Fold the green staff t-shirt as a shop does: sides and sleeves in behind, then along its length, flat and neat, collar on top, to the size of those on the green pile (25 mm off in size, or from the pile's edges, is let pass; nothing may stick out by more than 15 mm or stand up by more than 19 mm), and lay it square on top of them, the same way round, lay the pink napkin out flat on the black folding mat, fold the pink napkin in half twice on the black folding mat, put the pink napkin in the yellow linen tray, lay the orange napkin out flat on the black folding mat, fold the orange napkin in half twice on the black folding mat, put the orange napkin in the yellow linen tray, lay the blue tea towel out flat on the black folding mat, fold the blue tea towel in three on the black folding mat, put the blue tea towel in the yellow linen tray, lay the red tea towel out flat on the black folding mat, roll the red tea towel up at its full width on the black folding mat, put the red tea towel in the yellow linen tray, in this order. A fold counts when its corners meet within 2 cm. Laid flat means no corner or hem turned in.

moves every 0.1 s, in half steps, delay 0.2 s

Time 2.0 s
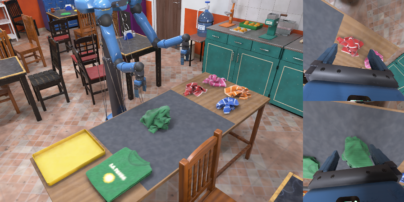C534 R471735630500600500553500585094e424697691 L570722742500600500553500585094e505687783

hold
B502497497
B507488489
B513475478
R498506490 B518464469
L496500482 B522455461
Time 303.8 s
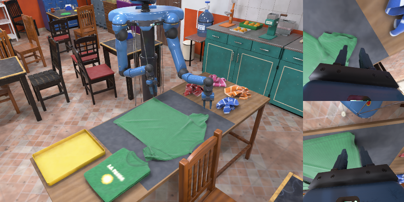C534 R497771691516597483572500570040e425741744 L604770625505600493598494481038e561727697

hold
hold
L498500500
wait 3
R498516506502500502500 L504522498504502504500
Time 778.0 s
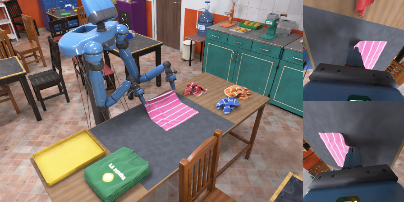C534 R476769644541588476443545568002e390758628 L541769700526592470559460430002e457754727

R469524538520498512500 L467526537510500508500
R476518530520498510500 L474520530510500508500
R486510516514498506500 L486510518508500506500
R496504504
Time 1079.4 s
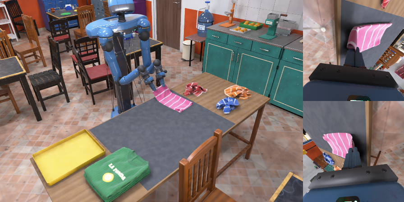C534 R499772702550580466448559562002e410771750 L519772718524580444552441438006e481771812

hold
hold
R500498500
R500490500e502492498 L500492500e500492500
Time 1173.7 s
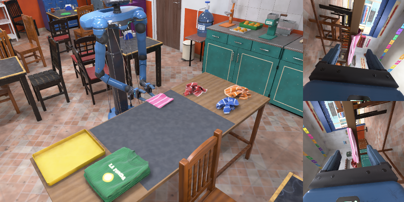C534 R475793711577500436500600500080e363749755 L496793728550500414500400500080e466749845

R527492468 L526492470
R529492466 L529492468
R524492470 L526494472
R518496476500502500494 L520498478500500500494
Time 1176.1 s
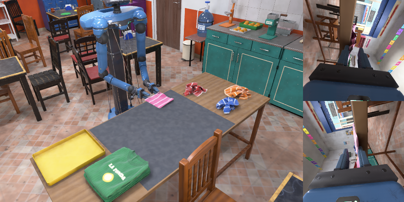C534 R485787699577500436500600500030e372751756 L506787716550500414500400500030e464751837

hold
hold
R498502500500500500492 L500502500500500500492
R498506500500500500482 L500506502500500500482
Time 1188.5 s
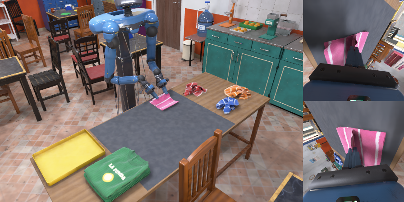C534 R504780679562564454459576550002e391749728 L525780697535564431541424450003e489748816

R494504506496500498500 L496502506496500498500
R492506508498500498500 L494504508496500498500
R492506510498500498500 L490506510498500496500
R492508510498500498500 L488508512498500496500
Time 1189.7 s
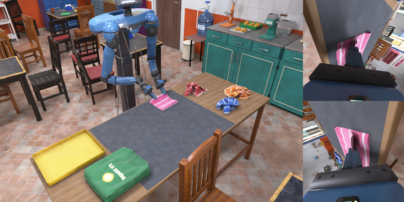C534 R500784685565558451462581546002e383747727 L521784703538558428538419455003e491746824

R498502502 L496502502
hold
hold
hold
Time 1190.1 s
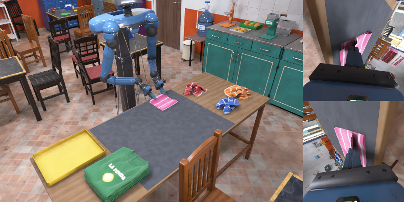C534 R499786686565557449463582544002e381747726 L520786704539557427537418456003e492745826

R498500504 L500500502
R494500506500500502500 L498500504
R492500508502500502500 L496498506500500502500
R494500508502500502514 L496498506502500502514
R498498504502500500507 L498500504502500500507
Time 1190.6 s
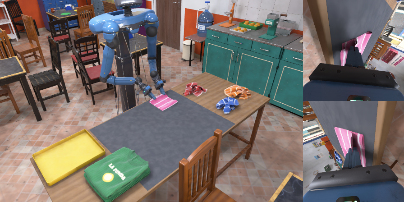C534 R498786686565557449463582544002e381746726 L520786704539557427537418456003e492745826

hold
R500498500500500500500
hold
R500500500
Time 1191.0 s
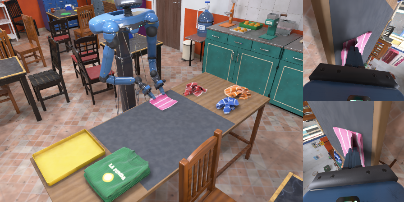C534 R497786687565558450462581545002e380746726 L519786705538558428537419455005e492745827

R500500500500500500509 L500498500500500500509
R502498498
R502494498500500500517 L502496498500500500517
R502492496 L504492498
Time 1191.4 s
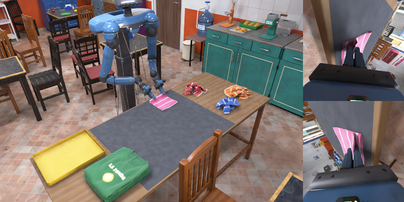C534 R497786687564558450462581545009e380746726 L519785705538558428537419455009e492745827

R504492496 L504490496
R504492498 L502492496
R502494498 L502494496
R502496498 L502496498
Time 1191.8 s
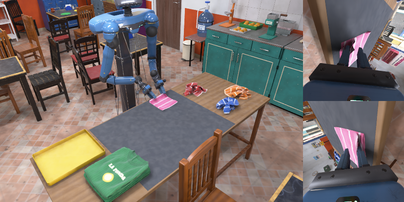C534 R498784687564558450462581545026e381746726 L520784704538558428537419455026e492745826

L502498498
hold
hold
hold
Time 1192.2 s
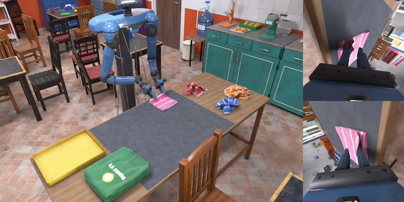C534 R499783686564558450462581545026e381747726 L520783704538558428537419455026e492745826

R496500504 L498498504
R492500508 L494498508
R490498512 L490498514
R486498514 L486498518
R484498518 L484498518
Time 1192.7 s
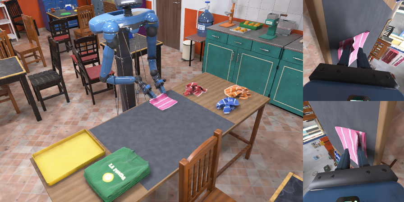C534 R498783687564558450462581545026e380746726 L520783704538558428537419455026e492745827

R484496520 L482496518
R484494520 L482494520
R484492520 L482492520
R484490520 L484490518
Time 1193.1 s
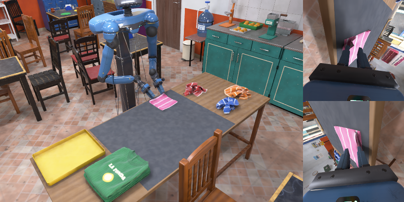C534 R494783691564558450462581545026e377745723 L516783709538558428537419455026e495743831

R488490516 L486492516
R494494508 L492496508
hold
hold
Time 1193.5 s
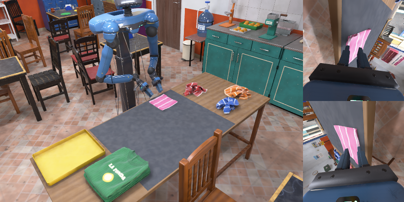C534 R491781695565558450462581545026e373743720 L512781713538558428537419455026e499741834

R504490486510500508487 L506490488510498510487
R510480472520500518474 L510480474522498518474
R519474462524500520500 L515474462524500520500
R525476454524500520500 L521478456524502520500
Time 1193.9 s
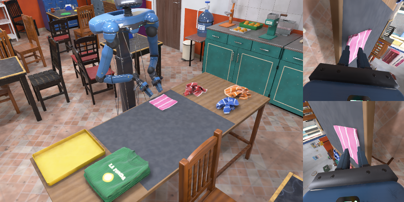C534 R491780694563561452460578548026e374744722 L513780712537561430540422453026e498742833

R531494452518500516500 L531494454520502516500
R533512457514500510500 L535510457514500512500
R529522466512500508500 L531522464510500508500
R522526474508500508500 L522528474508500508500
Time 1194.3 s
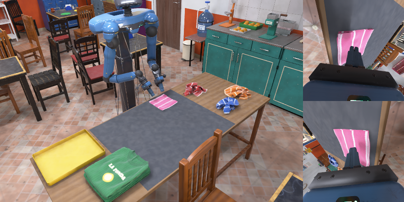C534 R496776685553576463450563559000e390749728 L517776703527577442550437440000e491749814

R512528486504500506500 L512530488506500504500
R504530498 L504530498
R500530502 L498530502
R498528502 L498528502
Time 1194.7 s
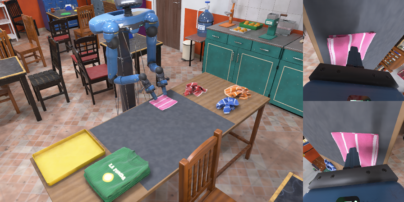C534 R501782679549582469446556563000e400751727 L523782697522582447553444436000e491751804

R498522500 L500522500
R498516500 L500514500
R498508500 L500506500
hold
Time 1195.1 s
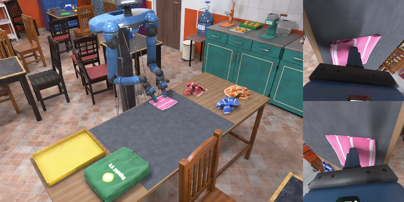C534 R501788679549582469447556563000e399751727 L522788697522582447553444436000e491751805

R496504502 L498504504
R494504506 L494504508
R488502514 L488504516
R482502522 L482504522
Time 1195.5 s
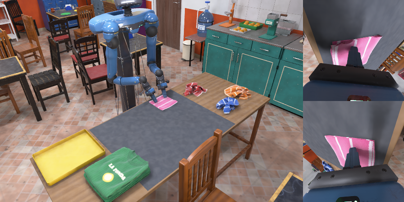C534 R501789679549581469447557563000e398751727 L522789697523581447553444436000e491751806

R480504528 L478504526
R478504530 L474504528
R476504530 L474506530
R476504528 L476506530
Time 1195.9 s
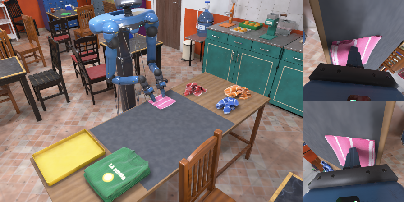C534 R498789683549581468447557563000e394750728 L519789701523581446552443436000e491750810

R478504524 L480504530
R480504522 L482504526
R484506518 L486504518
R490506512 L490506510
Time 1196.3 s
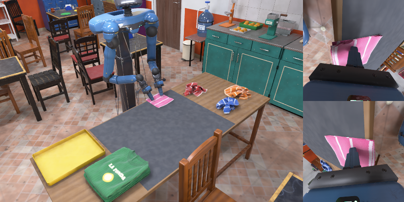C534 R493789689549581468447557563000e387748729 L514789707523581446552443437000e491748818

hold
R496504502 L498504504
R498496502500500500500 L500496502500500502500
R498484502 L500486502498500500500
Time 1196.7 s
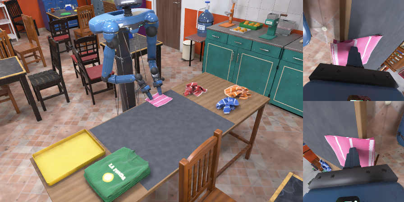C534 R491789691549581468447557563000e384747729 L512789709523581446552443437000e492747820

R498472500498500498500 L500474502498500498500
R498466500496500496523 L500466502496500496523
R500468500492500492500 L502466500492498492500
R502470500488500490540 L502470498488498490540
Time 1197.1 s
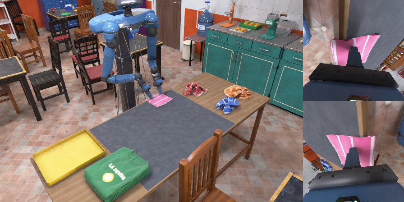C534 R490785692550580468447558562000e383747729 L512786710523581446552442437000e492747821

R502472500486500490540 L502470496486500490540
R502474498486500488540 L502472498486500488540
R502478498486500488538 L502480500486500488540
R502484498488500488500 L500484498486500490540
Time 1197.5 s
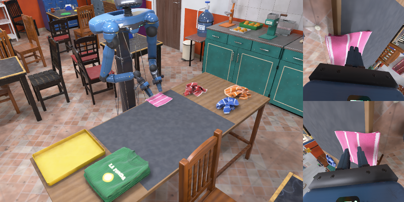C534 R490779692555574461451566557032e380746727 L512779710529574440549434442009e493746824

R502492498492500492500 L500492498492500494532
hold
R500500500 L500500500
hold
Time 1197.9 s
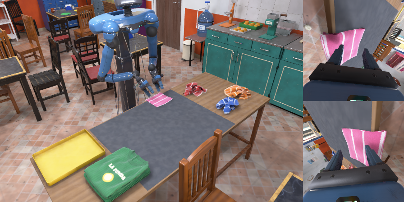C534 R491775691560566455457574551070e376745726 L512775709534566433543426448067e496744828

hold
hold
hold
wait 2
B496500500
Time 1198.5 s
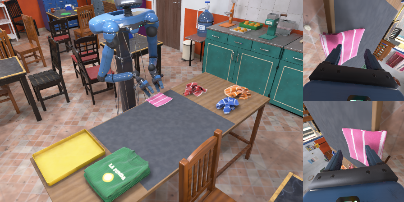C534 R491775691560566455457574551070e376745726 L512775709534566433543426448070e496744828

B485500500
B471501500
R494494508 L494496506498500498500 B458502500
B448502501
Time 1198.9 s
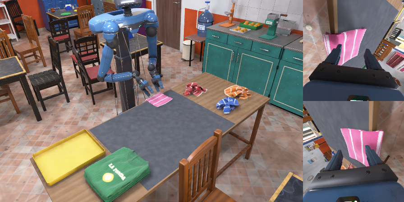C534 R489776693560566456457574552070e374745728 L510776712534567434544427448070e494744830

L496496508 B444501501
B446501501
R500502496 B453501500
B463501500
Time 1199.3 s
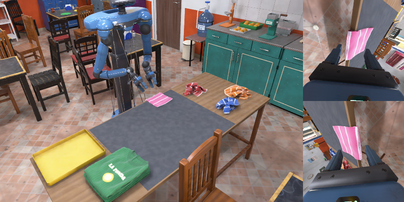C534 R474775713561566455457574551070e361745744 L495775731535566433543425449070e481744847

B476501500
hold
hold
hold
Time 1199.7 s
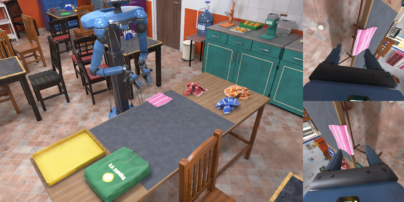C534 R465775724561566455457575551070e351745758 L486775743535566433543425449070e470744861

hold
hold
hold
hold
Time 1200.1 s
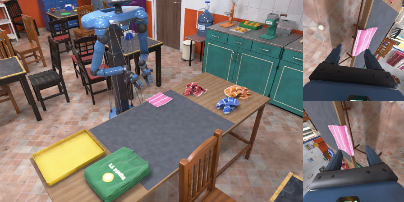C534 R466775723560566456457574551070e351745758 L487775741534566433543426449070e470744860

hold
hold
R504504494492500494500 L504504496492500494500
R506506492484500486505 L506508492484500486505
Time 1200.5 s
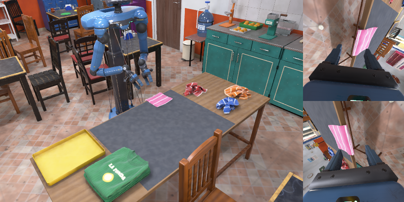C534 R465775724561566455457574551070e350745758 L487775742535566433543426449070e470744861

R510514490480500484500 L508514490480500484500
R512520486480500484510 L510520486480500484510
R514528484482500484500 L512528482482500484500
R516532482482500484500 L514532478480502484500
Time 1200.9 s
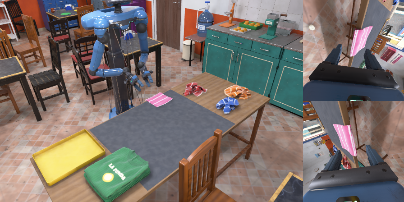C534 R467778721566554448464584542080e349744756 L489778740540554426536416458072e472743863

R516530484480500484500 L516530480480502484500
R514526486480502484500 L514526484482500484500
R514524486482500484500 L514524486482500486500
R512524484482500484500 L514524486482500486500
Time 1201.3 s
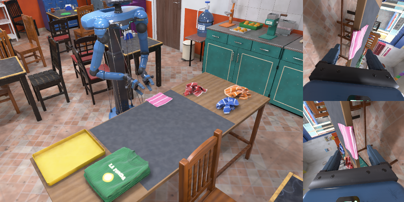C534 R471784718572538441475592529080e350744756 L492784735546537419524407471080e472744861

R512526482482500486500 L514524484482500486500
R512526484484500486500 L514524482482500484500
R512524486484500484500 L514522484484500484500
R510520488482500486500 L510518486482500486500
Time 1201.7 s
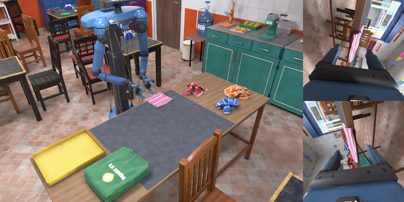C534 R473790714575521437486598516080e355746756 L495790732549521415514402484080e471746856

R510510490482500486500 L508512490482500486500
R508504494484500486500 L504506494484500488500
R504502498490500492500 L502500498490500492500
hold
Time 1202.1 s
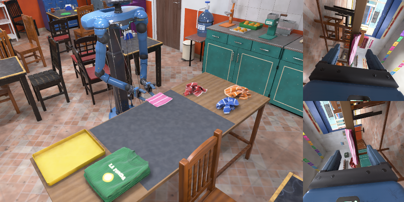C534 R476794712577504436498600503080e363749757 L497794729550504414502400497080e469748848

hold
R498498500
R500498496500500500495 L502500498500500500495
R510496486 L510496488
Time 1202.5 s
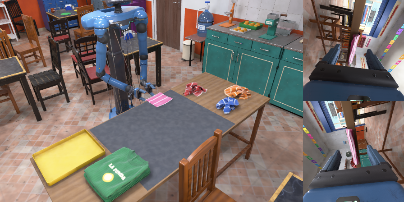C534 R476794712577500436500600500080e365749756 L497794729550500413500400500080e469749846

R520492476500500500490 L520490478500500500490
R527490468 L528488470
R529490464 L531490466
R524492470 L527494468
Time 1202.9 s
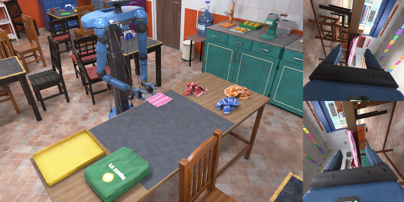C534 R479793708577500436500600500070e367750757 L500792726550500413500400500070e468749845

R520496476500500500494 L520498474500500500494
R516498480 L516498480
R514498482 L516500484
R510500486 L512500486
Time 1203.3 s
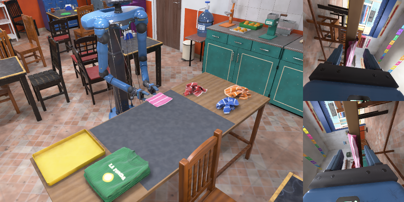C534 R484791701577500436500600500064e372751758 L506791719550500413500400500064e467751839

R506500490502500500496 L508500492500500500496
R504496496 L504498498
R502494498500500500496 L500494500500500500496
R500494500 L498492500
